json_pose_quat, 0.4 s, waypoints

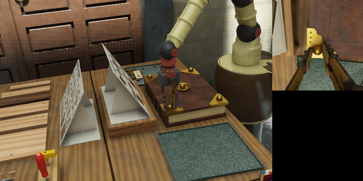R 635 149 973, 0 0 -100, -99 11 0, 28. Base. Camera 1263 1250 1720, -34 -82 -46, -91 42 -7
{"arm": {"position": [0.635, 0.149, 0.973], "rotation": [0.002, 0.668, -0.744, 0.001], "gripper": 0.028}, "base": [0.000, 0.000, 0.000]}

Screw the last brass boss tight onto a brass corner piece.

{"arm": {"rotation": [-0.002, 0.267, -0.964, 0.001], "gripper": 0.018}}
